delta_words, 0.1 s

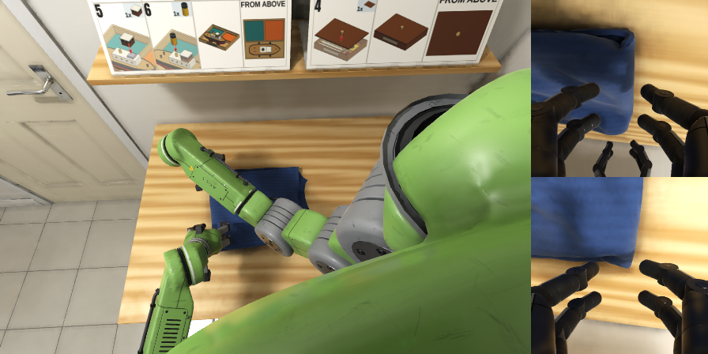R -181 740 422, 10 94 32, -99 13 -8, 40, tips 18 -28 147, 18 28 147, -18 28 146, -18 -28 147. L -154 739 205, 2 86 52, -99 8 -8, 41, tips 18 29 147, 18 -28 147, -18 -29 147, -18 29 147. Base. Camera 1623, 0 89 46, 100 0 0

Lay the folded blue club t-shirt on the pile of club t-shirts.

R left 3 down 7 near 1 close 1t500500500i500500500m500500500r500500500 L left 3 down 5 away 1 tipright 1 close 1t500501500i500500500m500500500r500500500 B500500500
